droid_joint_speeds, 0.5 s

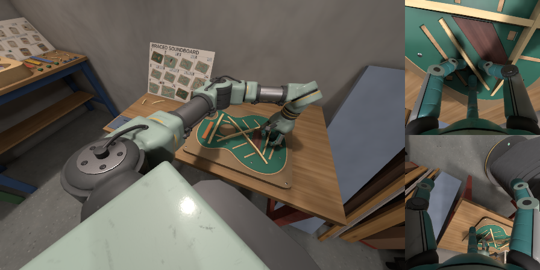R joints 123 66 -99 132 -107 119 95, 332 -301 219, 0 1 -100, -35 94 0, 142, tips 0 -82 147, 71 41 147, -71 41 147. L joints 81 18 -82 74 -144 121 120, 574 113 40, -3 10 -99, -28 95 10, 29, tips 0 21 146, 20 -11 147, -21 -12 147. Torso joints 359. Base. Head 45 50. Camera 80 53 529, 45 46 -77, 71 -71 0

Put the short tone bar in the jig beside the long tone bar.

[0.00, 0.00, 0.00, 0.00, 0.00, 0.00, 0.00, 0.00, 0.000, 0.000, 0.000, 0.000, 0.000, 0.000, 0.000, 0.000, 0.000, 0.08, 0.11, 0.14, 0.15, 0.10, 0.02, 0.01, 0.82, 0.000, 0.000, 0.000, -0.007, 0.003, -0.001, 0.010, 0.004, -0.001, 0.000, 0.000, 0.000, 0.000, 0.00, 0.00]
